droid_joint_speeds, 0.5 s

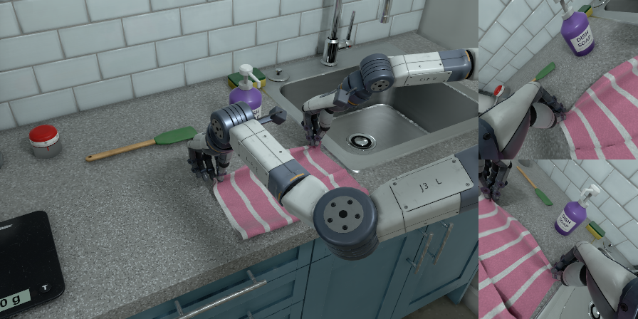R joints 73 -13 -87 53 -131 57 -127, 509 193 34, -6 7 -100, 92 39 -3, 0, tips 14 43 125, 21 49 125, 4 53 126, -12 47 121, -28 49 109. L joints 27 60 -16 75 64 -61 -6, 499 445 38, -2 1 -100, -100 0 2, 0, tips 17 -39 126, 23 -51 126, 5 -47 125, -13 -47 122, -27 -49 109. Torso joints 640. Camera -153 733 659, 69 -36 -63, -46 -89 1

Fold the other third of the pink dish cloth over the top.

[0.00, 0.00, 0.00, 0.00, 0.00, 0.00, 0.00, 1.00, 0.000, 0.000, 0.000, 0.000, 0.000, 0.000, 0.000, 0.000, 0.000, 0.000, 0.000, 0.000, 0.000, 0.000, 0.000, 0.00, 0.00, 0.00, 0.00, 0.00, 0.00, 0.00, 1.00, 0.000, 0.000, 0.000, 0.000, 0.000, 0.000, 0.000, 0.000, 0.000, 0.000, 0.000, 0.000, 0.000, 0.000, 0.000, 0.000]
